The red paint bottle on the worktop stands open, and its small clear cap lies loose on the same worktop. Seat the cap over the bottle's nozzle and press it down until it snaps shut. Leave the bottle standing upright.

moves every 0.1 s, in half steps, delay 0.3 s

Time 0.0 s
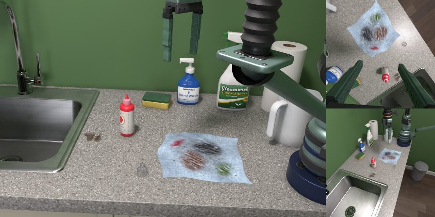C526 R513561448499600500428500430080

hold
R492506491500492500500
R480514477500480500500
R465526463500472500500
R455540453500470500500
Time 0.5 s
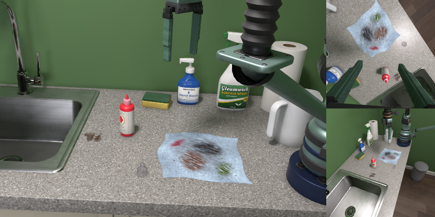C526 R513561447499600500430500429080

R451556445500468500500
R448568443500468500500
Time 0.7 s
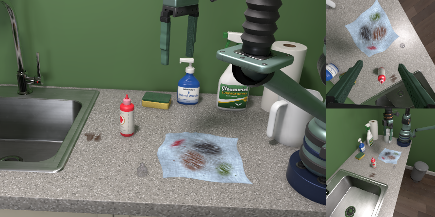C526 R509564444499600500437500422080

R448578446500468500500
R453586449500470500500
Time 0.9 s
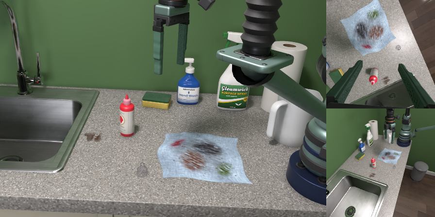C526 R503571437500600500449500414080

R458592456499470502500
R461594458500470503500
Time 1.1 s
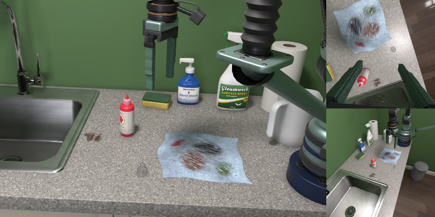C526 R497579431500600500459500409080

R467588465499468502500
R475578473500468500500
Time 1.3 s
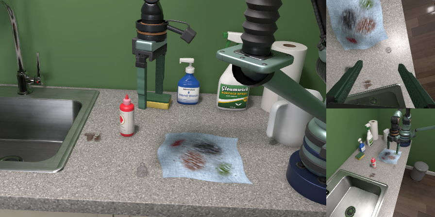C526 R494587427500600500466500406080

R482560481500470500500
R488542486499470502500
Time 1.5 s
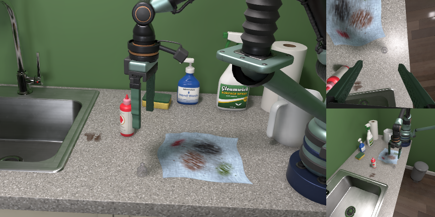C526 R491596423500600500477500403080

R493524492499476502500
R497510498
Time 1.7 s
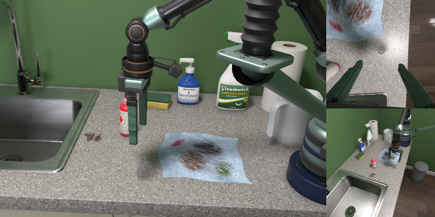C526 R489603421501600500488500401080

hold
hold
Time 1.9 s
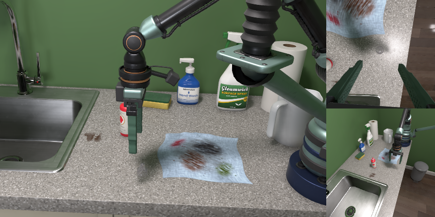C526 R488606420500600500498500400080

R508518503500500500470
R514538505
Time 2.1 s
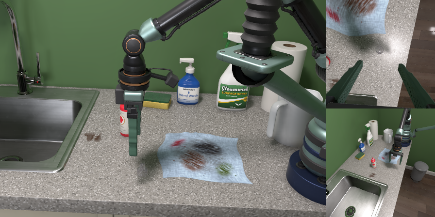C526 R488606420500600500499500400080

R516558505
R515566504
R512564504
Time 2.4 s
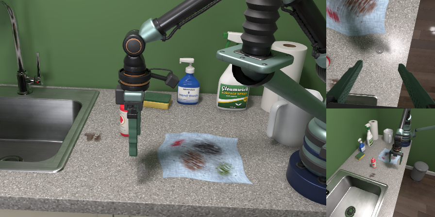C526 R489609420500600500499500400080

R508554503
R503540500
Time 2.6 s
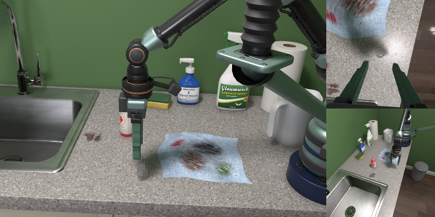C526 R490615421500600500499500400050

R501526498
R500512500
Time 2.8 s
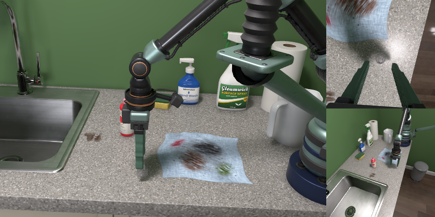C526 R491621421500600500499500400050

R500504500
hold
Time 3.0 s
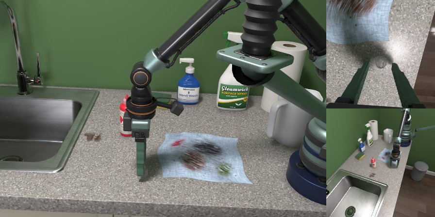C526 R491625421500600500499500400050

hold
R500506500
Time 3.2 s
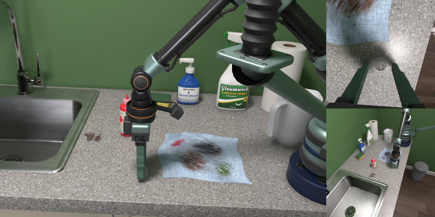C526 R491626421500600500499500400050

R500510500
R500512500
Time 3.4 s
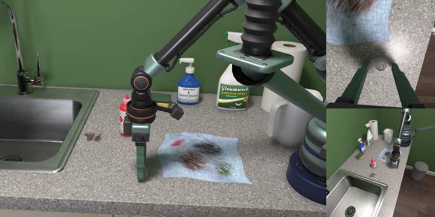C526 R491626421500600500499500400050

R501508498
R503504500
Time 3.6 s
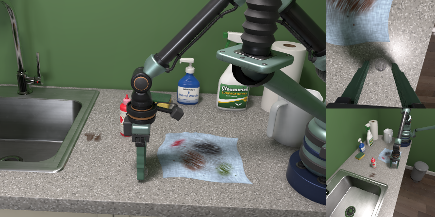C526 R491628421500600500499500400050

hold
R500500500
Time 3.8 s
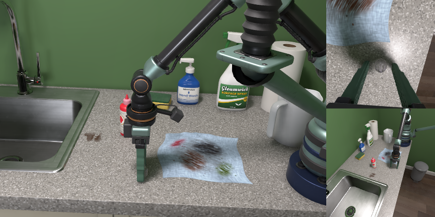C526 R492629421500600500499500400050

R500500500500500500460
R500500500500500500460
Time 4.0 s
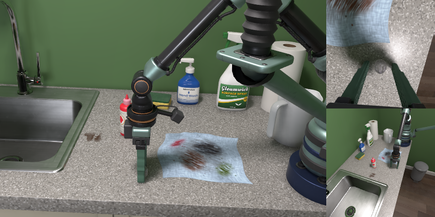C526 R492629421500600500499500400050

R500500500500500500460
R500500500500500500474
hold
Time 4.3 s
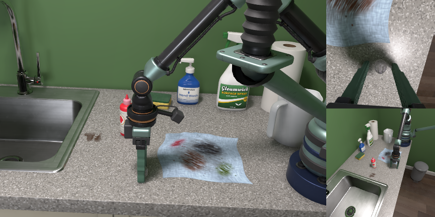C526 R492629421500600500499500400026

hold
hold
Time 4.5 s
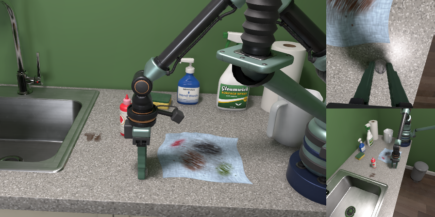C526 R492629421500600500499500400026

hold
R498480506500506500500
R496458512500510500500
R495436519500512500500
R495420524500514500500
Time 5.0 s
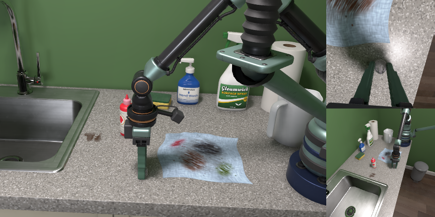C526 R492627422500600500498500400026

R491408531500514503500
R488402539500512503500
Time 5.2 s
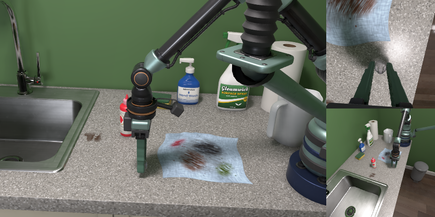C526 R491621423500600500493500400026

R486406552501512506500
R484414564501512506500
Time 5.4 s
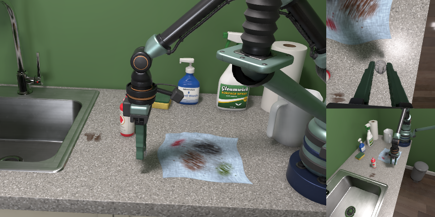C526 R490609428498600500487500401026

R480430580501512508500
R476446592501514508500
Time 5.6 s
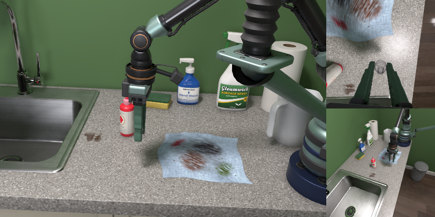C526 R489599433496600500483500401026

R474466601503514510500
R474482603504512508500
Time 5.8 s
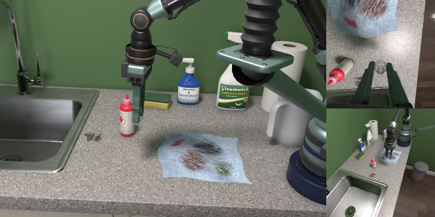C526 R486592442493600501478500402026

R479494594504512508500
R482502580504512508500
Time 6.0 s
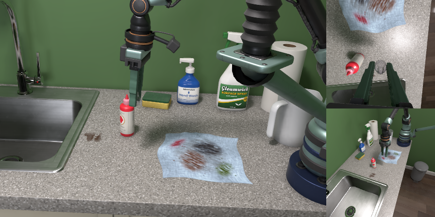C526 R484589450491600502475500403026

R485504559503512510500
R490502540503512510500
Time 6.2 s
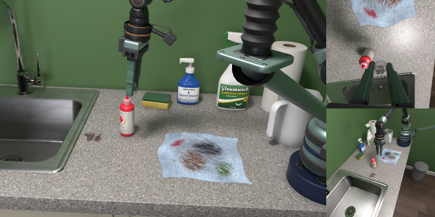C526 R481588462488599504469500405026

R494500521
R498500509
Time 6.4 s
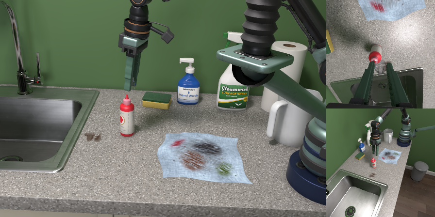C526 R480589466486599505466500406026

hold
R500500500
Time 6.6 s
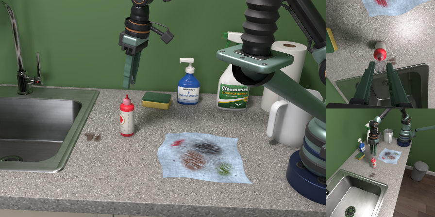C526 R480589469484598506463500407026

R500502497
R501518498
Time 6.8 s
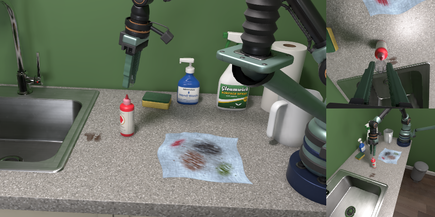C526 R480589469484598506463500407026

R502532501
R500538500
R499536502
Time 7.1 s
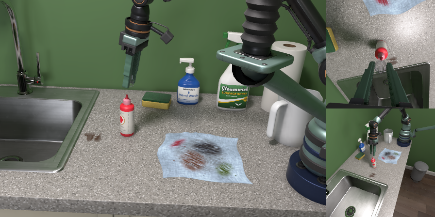C526 R480590469484598506463500407026

R497530500
R496522502
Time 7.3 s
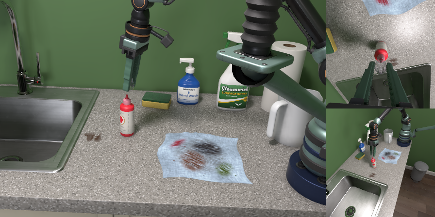C526 R480593469484598506463500407026

R494516501
R493512502
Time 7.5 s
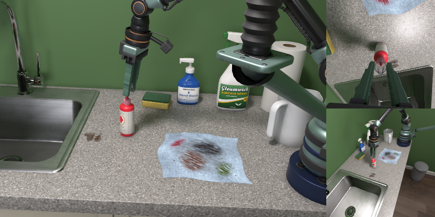C526 R479597469484599506463500407026

R493508502
R495508504500502497500
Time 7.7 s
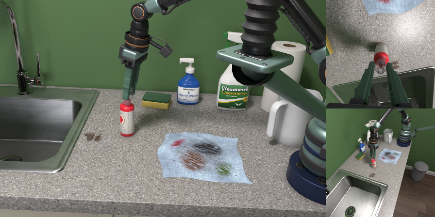C526 R479599469484599506463500407026

R499512502496502489500
R502512501493500482500
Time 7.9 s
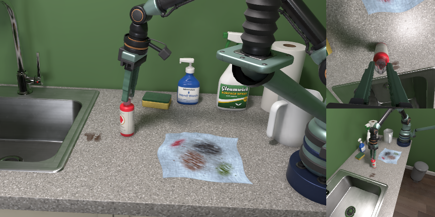C526 R478600470484598506463500407026

R503508500494500485500
hold
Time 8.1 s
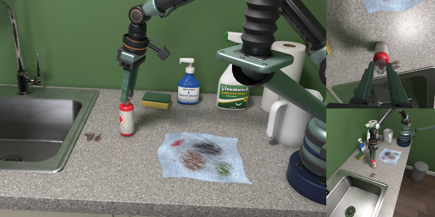C526 R478601470487599505463500407026

hold
R500500500
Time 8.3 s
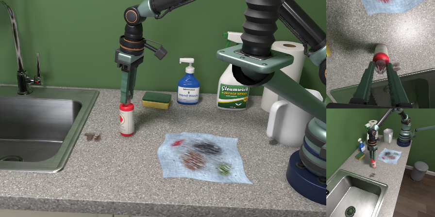C526 R478602470492600503463500407026

hold
R499504502498500493500
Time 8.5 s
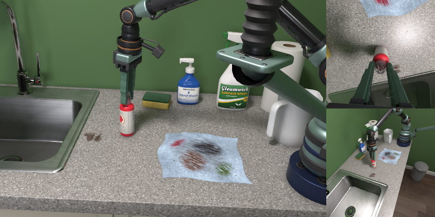C526 R478602470494600503463500407026

R500508500495500486500
R500510500496500489500
R500512500
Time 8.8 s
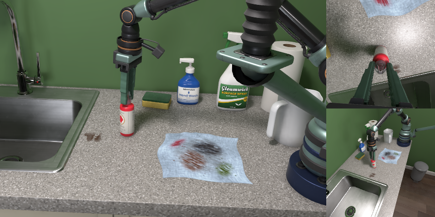C526 R478602470494600502463500407026

R500512500
R500514500
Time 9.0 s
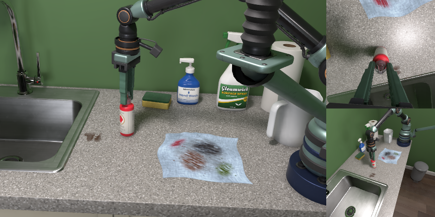C526 R478603470500600500463500407026

R500516500
R500516500
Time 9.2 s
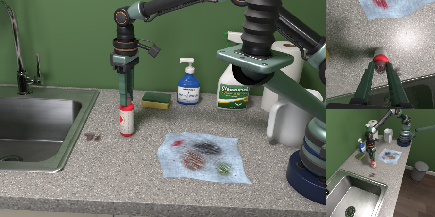C526 R478603470500600500463500407026

hold
hold
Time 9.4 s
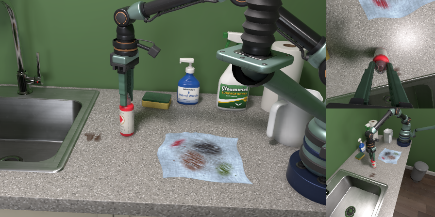C526 R478603470500600500463500407026

R502510501
R503502500
R500496500
R500492500
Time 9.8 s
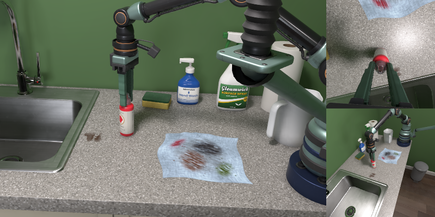C526 R478603470500600500463500407026

R500490500
R500494500
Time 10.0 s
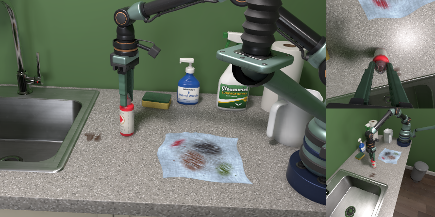C526 R478603470500600500463500407026

hold
hold
